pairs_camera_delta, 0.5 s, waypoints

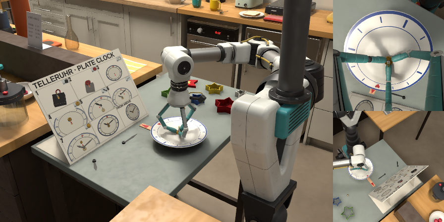R 46 98 1283, 1 87 49, -69 36 -62, 15, tips 0 -12 165, 13 8 168, -12 7 167. Camera 728, -1 -87 -49

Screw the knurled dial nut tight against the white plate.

position x=+0 y=+0 z=+0 rotation rx=-0.1 ry=+8.4 rz=+4.8 grip=-15 thumb thumb_x=+0 thumb_y=+5 thumb_z=-2 index index_x=-10 index_y=-6 index_z=-6 middle middle_x=+9 middle_y=-5 middle_z=-5
